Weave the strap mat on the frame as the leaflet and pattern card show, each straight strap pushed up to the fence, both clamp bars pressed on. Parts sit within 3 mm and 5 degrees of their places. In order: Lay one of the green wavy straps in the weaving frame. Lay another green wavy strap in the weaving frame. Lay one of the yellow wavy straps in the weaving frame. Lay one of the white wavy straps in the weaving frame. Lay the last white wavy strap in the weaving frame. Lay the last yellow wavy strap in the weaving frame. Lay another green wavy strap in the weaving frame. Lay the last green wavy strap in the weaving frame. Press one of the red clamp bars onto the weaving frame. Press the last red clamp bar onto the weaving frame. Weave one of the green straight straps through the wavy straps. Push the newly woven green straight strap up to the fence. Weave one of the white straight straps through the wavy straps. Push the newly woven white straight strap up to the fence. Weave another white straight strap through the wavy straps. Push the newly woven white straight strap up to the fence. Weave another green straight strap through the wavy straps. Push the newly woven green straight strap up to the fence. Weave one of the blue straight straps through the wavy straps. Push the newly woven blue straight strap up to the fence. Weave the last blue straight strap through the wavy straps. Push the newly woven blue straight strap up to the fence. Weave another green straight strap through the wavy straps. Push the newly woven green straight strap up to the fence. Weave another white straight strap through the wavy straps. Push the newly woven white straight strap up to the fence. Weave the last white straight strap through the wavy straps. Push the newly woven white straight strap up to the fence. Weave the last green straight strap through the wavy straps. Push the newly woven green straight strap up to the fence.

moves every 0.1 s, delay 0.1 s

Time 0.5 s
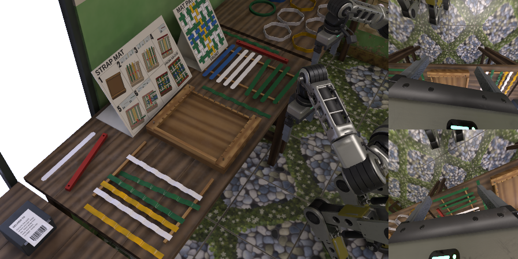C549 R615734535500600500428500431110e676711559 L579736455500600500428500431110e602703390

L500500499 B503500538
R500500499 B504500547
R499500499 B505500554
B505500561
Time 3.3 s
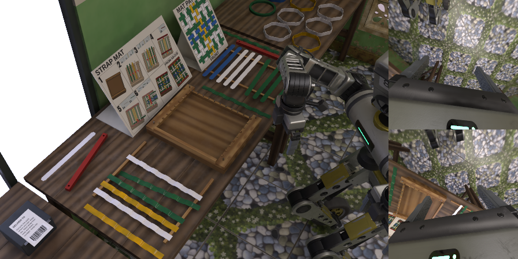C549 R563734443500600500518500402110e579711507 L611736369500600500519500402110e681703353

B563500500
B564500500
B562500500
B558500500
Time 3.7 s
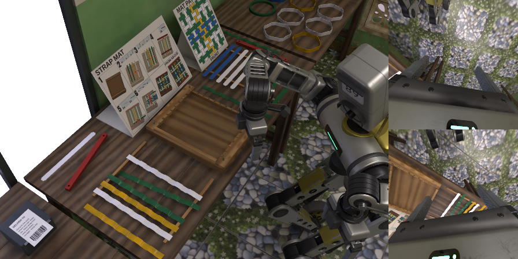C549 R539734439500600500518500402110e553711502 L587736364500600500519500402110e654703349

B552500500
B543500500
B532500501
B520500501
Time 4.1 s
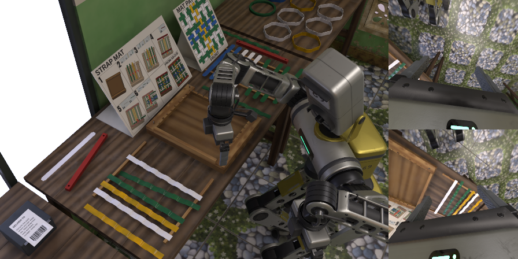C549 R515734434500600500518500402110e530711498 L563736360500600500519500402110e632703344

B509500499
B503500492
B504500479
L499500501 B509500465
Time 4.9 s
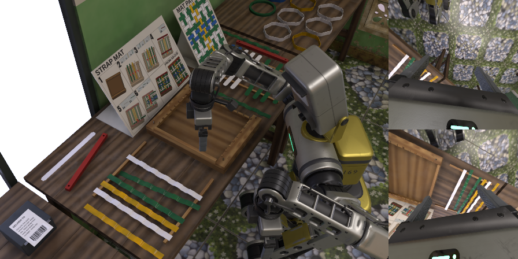C549 R503734450500600500502500400110e527711509 L538736369500600500502500400110e605703342

B520499428
B519499430
B517499435
B515499443
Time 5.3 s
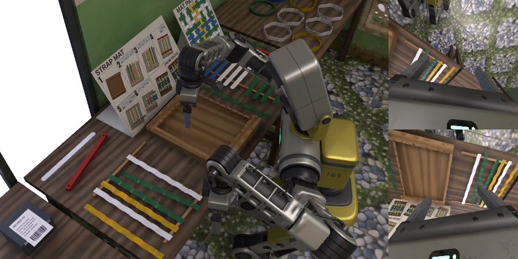C549 R496734473500600500480500402110e531711525 L512736386500600500480500402110e572703345

B512499453
R500500499 B509499466
L501500499 B505500480
hold
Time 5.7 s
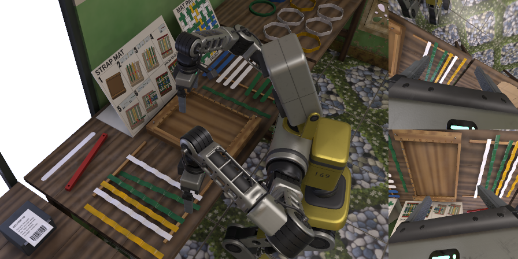C549 R495734486500600500468500405110e537711535 L500736398500600500469500405110e551703351

R500499498 L501500498
hold
R500500500
hold
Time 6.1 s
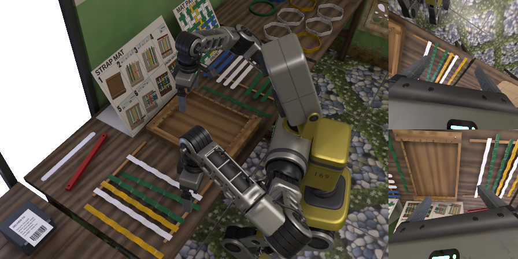C549 R495734487500600500467500405110e537711535 L499736398500600500468500405110e549703351

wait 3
L499502498501499500500
L498504496503498499500
L498507494505497498500
L497509493507496498500
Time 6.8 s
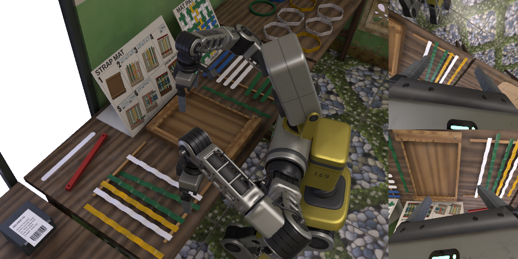C549 R495734487500600500467500406110e537711535 L499737398500600502469502405110e549705350

L496513492509496498500
L495516493510495497500e498523486
L495520495511495496500e497525486
L494522497512496495500e494531486
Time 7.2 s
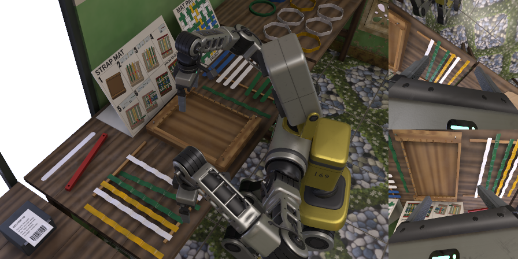C549 R494734487500600500467500406110e537711535 L497743395503599515475515404110e548714344

L493526500513497494500e489536487
L492529505514497492500e486539489
L493530512514499491500e482541492
L494531519513501491500e478543497
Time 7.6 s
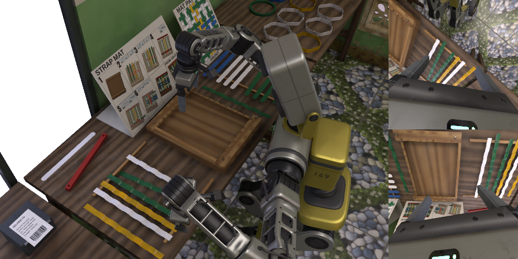C549 R495734487500600500467500405110e537711535 L494754395511593535483536408110e544729339

L494531527512502491500e474543502
L496530534511504490500e470542507
Re500499501 L498528539510507491500e467538512
L495523535506507495500e469528515
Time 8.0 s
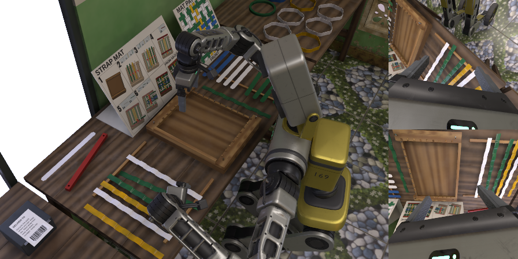C549 R495734487500600500467500406110e538711535 L492765404523584549487553416110e533748339

L490517529500506499500e470519517
L488514524497505501500e472510518
L488512523495506503500e474504518
L488510523494506505500e473500521
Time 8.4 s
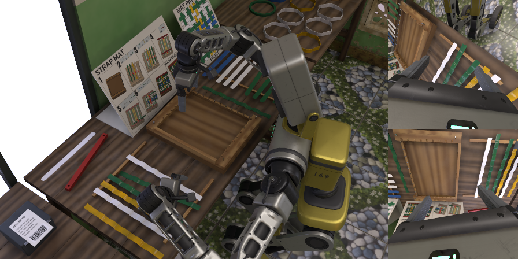C549 R494734487500600500467500406110e537711535 L489775418534579551482558421110e520757346

L488508523492506506500e474495521
L489506522491506506500e475490522
L489503520490506507500e477487522
L489502518490505508500e480484521
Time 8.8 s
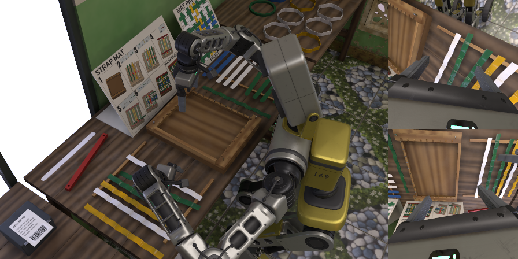C549 R494734487500600500467500406110e537711535 L483779429532587537469546417110e508755356

Re500500501 L488501515489504509500e483482520
L488499512489504510500e486480519
L489498510490503510500e489480517
L489497507490502509500e491480516
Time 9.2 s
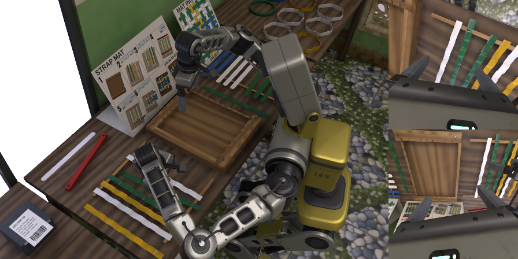C549 R495734487500600500467500405110e537711535 L478779436522596519458527413110e500747365

L489496505491502508500e493481515
L490495504492502508500e495483513
L492496502493501507500e497485510
L493496501494500505500e498487508
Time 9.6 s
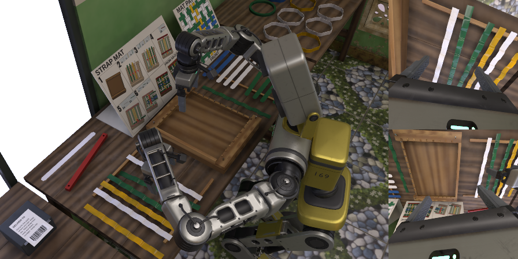C549 R494734487500600500467500406110e537711535 L474778438511599507454511412110e497739371

L495497501496500504500e499491506
L496498500497500503500e499495504
Le500497501
hold
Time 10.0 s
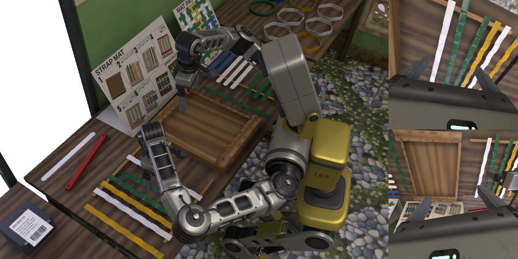C549 R494734487500600500467500406110e537711535 L471777439504600499453501412110e496735374

hold
hold
R504504507500503500500e506497509
R509508514500507500495e512495520
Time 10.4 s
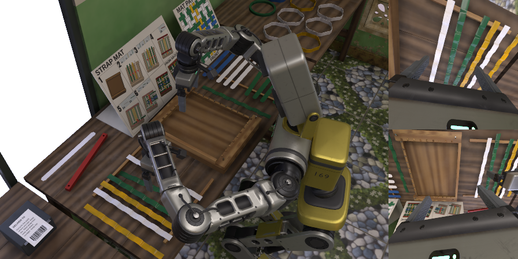C549 R495734487500600500467500406110e537711535 L471776438503600498453500412110e496735374

R516513521500510500500e519493529
R522517526500513500496e527491535
R525521531500516500500e533491537
R527522534500518500496e534497538
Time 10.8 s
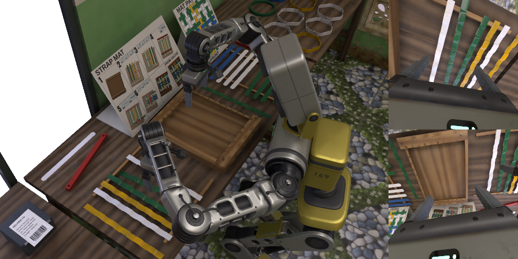C549 R501739495500600500454500411101e546708547 L471776438503600498453500412110e496735374

R527523535499519500500e532506538
R526523537499519499495e531511536
R526525538500518499500
R527525537500518500496
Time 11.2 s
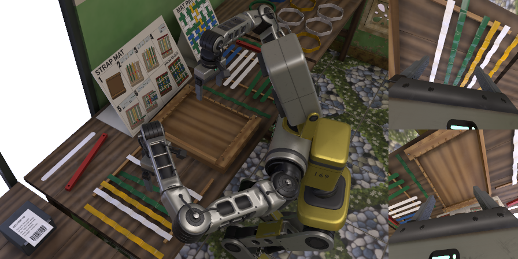C549 R514751513500600499429499430092e560710564 L471776439503600498453500412110e496735374

R526524536500519500500
R525522536501519499496
R524519535501518499500
R524516535500518500496e537518518
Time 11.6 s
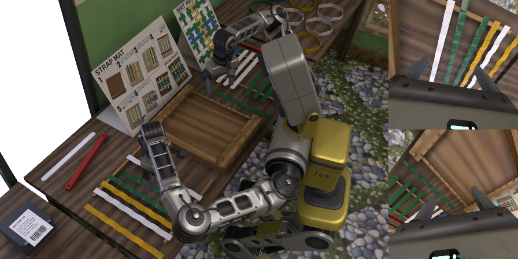C549 R525761529500600500412500453084e575718577 L471776439503600498453500412110e496735374

R522514534500519500500e537518515
R519514533500519499497e533519511
R517515533500519499500 L500500500
R517515534500518500497
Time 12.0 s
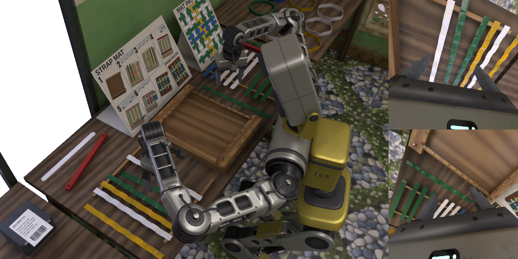C549 R534768544500600499402500480077e590727584 L471777438503600498453500412110e496735374

R518514533501518500500
R517512532501519500496
R516510533500519500500
R515509533500519499497
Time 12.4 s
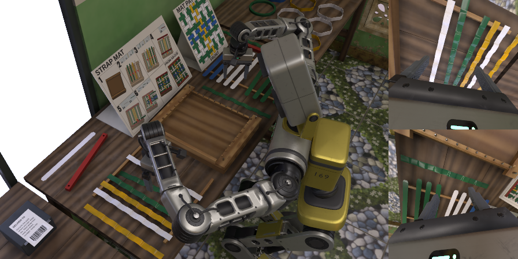C549 R540773556499600500400499504070e604737586 L471776439503600498453500412110e496735374

R515507531501519499500
R515505530501518500497
R514505530500518500500
R513505530500519500500
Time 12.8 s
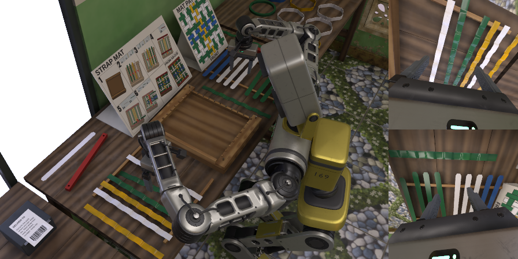C549 R548776572500600500406500535064e614746586 L471776439503600498453500412110e496735374

R512505530501519500500
R511504528501517500500
R507503517500511500500
R502501506500504500503
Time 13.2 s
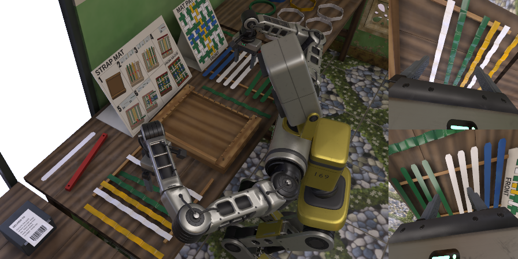C549 R552778583499600500418500557064e620750584 L471776439503600498453500412110e496735374

hold
R499500499500499500494
R500500499
hold
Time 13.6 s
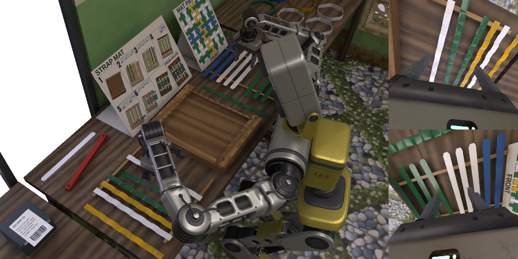C549 R553779585499600499420500560061e620751584 L471776439503600498453500412110e496735374

hold
R505502513500508500500 L500502500500500500494
R509504525500516500495 L500505500500500500482
R512505530500519500500 L500507500
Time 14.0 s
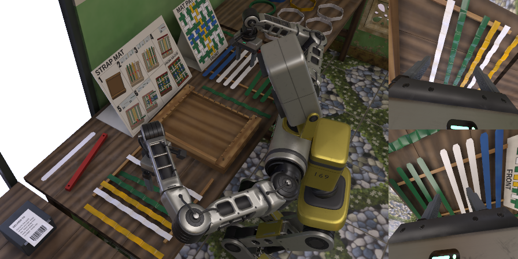C549 R554779587499600500422500563061e621751584 L471777438503600498453500412104e496735374

R512504529501519499500 L499509500500500500484
R512504529501519499500 L499511500
R511504528500519500495 L499512500500500500485
R511504528500519500500 L500513500
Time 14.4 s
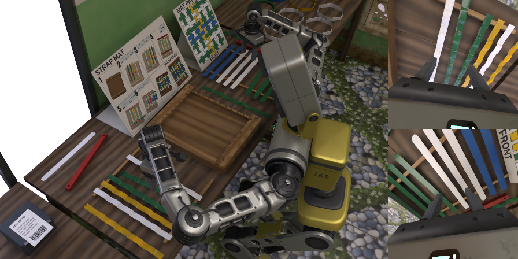C549 R559781601500600500446500584051e623753583 L470781439503600498453500412063e496737374

R510503528500519500497 L500513500500500500485
R509502527501518500500 L500513499
R509501527501518500500 L499513499500501501488
R508502525500519500500 L499514500
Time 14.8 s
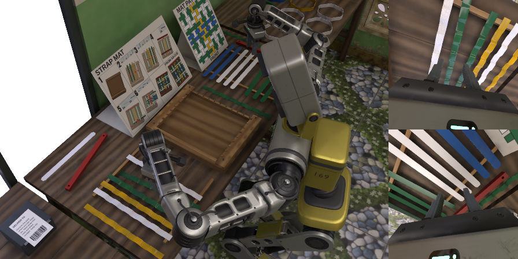C549 R564782613500600500472500596048e624753583 L470787438503600498453499412035e496739373

R508503524500519500496 L500513500500500500497
R508502525501519500500 L500512500
R507502526501519500500 L500510500
R507503526501518500500 L500508500
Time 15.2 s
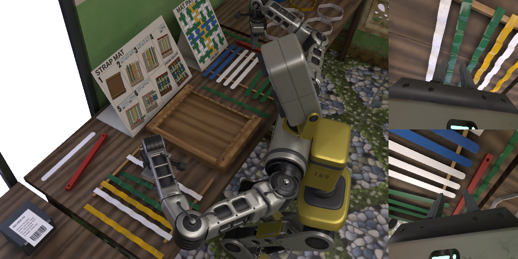C549 R567783623500600500497500600044e622752583 L470792438503600498452499412031e496741373

R508503526500518500496 L500506499
R508502526500519500500 L500504499
R508501525501519500497
R507503524501518500500
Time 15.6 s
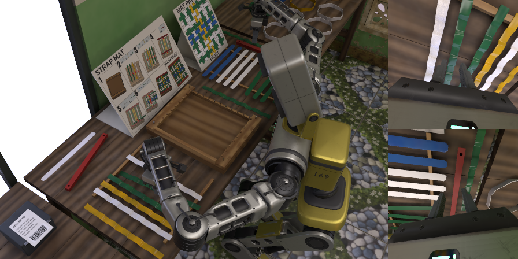C549 R571784636500600499529501596037e618750585 L470794438503600498452499412031e496743373

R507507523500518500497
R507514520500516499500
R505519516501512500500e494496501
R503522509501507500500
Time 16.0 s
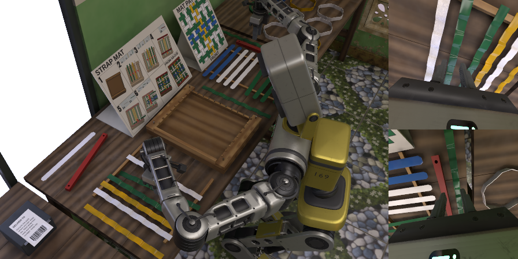C549 R574788645500600500552500585034e613747586 L470794438503600498452499412031e496743373

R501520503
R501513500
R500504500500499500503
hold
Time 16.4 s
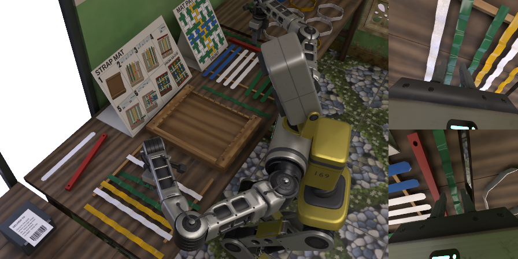C549 R574795646500600500555500583034e613748586 L470795438503600498452499412031e496742373

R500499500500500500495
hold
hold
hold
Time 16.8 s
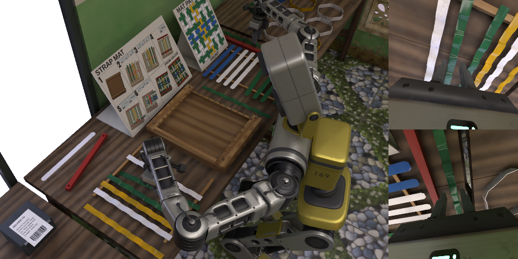C549 R574795646500600500555500583032e613747586 L470794438503600498452499412031e496742373

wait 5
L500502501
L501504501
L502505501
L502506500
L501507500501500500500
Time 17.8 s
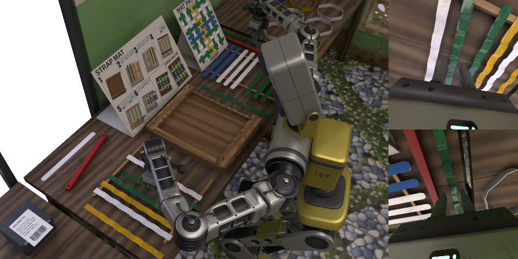C549 R574795646500600500555500583032e613747586 L470796438503600498452499412031e496743373

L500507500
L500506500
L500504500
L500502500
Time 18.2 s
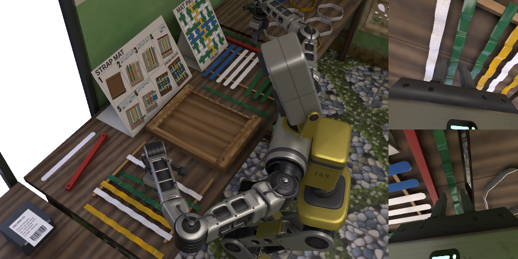C549 R574795646500600500555500583032e613747586 L471798439503600499453500412031e496744372

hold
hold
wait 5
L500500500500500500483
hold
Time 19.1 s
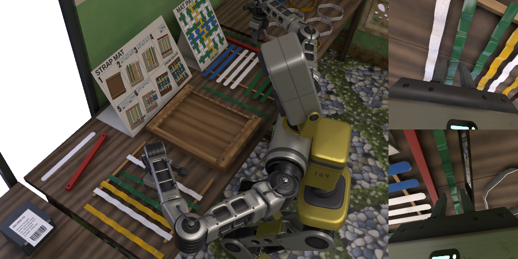C549 R574795646500600500555500583032e613747586 L471799438503600499453500412031e496744372

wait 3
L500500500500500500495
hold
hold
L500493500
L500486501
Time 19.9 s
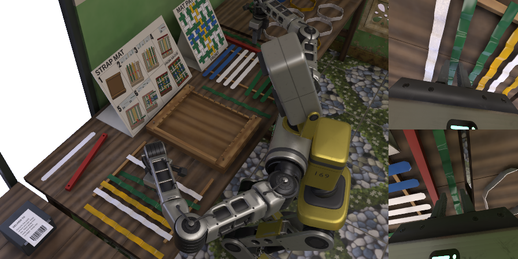C549 R574795646500600500555500583032e613747586 L471799438503600499453500412018e496744372

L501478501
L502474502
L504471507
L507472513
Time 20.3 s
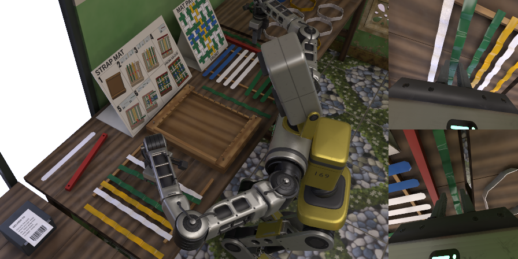C549 R574795646500600500555500583032e613747586 L471789439503600499453500412018e496741373

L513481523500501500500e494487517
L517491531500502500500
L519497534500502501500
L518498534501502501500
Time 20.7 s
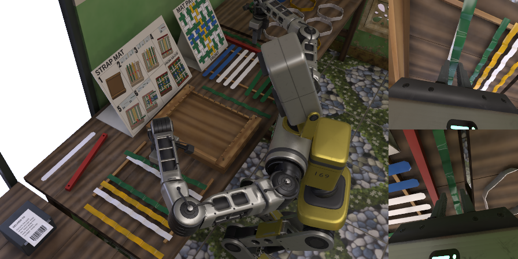C549 R574795646500600500555500583032e613748586 L477782450502600498451500413018e493736380

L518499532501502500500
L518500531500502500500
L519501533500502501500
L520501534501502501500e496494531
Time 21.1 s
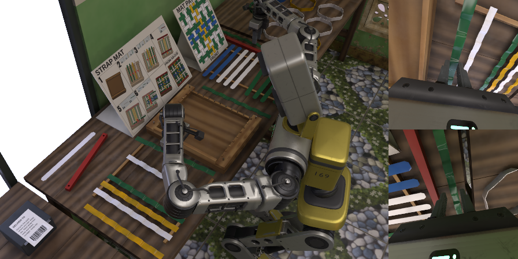C549 R574795646500600500555500583032e613748586 L485782464501600498448499414018e490735392

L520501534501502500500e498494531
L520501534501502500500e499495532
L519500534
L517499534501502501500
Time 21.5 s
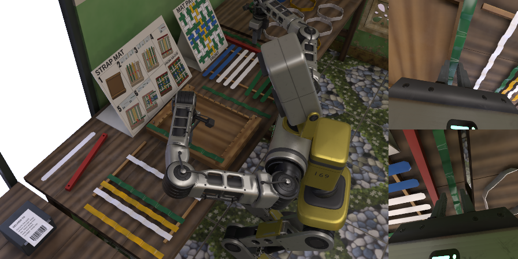C549 R574795646500600500555500583032e613748586 L494782479501600499446500416018e488732406

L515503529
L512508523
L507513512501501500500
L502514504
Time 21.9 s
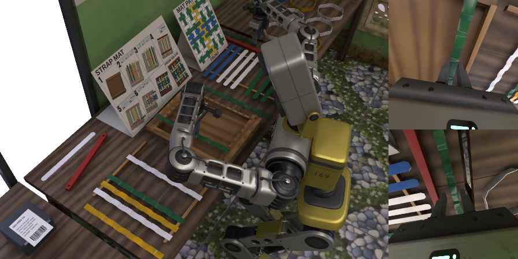C549 R574795646500600500555500583032e613748586 L500784491500600500444500417018e489732419

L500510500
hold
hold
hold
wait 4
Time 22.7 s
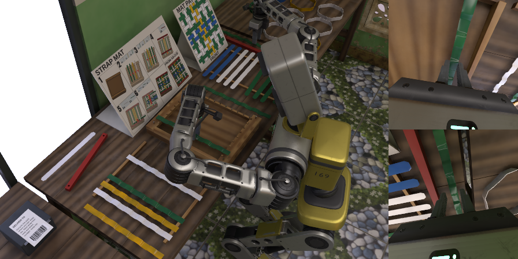C549 R574795646500600500555500583032e613748586 L500788491500600501444500417018e489735420

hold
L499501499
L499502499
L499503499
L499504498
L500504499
